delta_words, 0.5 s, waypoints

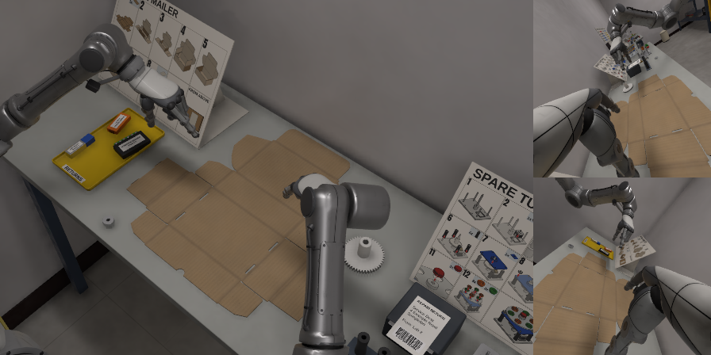R 70 1013 751, -9 98 15, -51 -18 84, 73, tips 9 -10 133, 17 112 134, 6 47 81, -11 43 73. L -218 1013 1000, 16 99 -6, -91 17 38, 74, tips 9 10 133, 17 -112 134, 7 -47 81, -11 -43 72. Base. Camera 1202, 0 76 65, 100 0 0

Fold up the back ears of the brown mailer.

R right 20 down 70 away 40 tipaway 1 ccw 5 tipleft 1 close 23t502515501i499482500m500500501r500500499 L right 40 down 70 away 20 close 23t502485501i499518500m500500501r500500500 B500500499
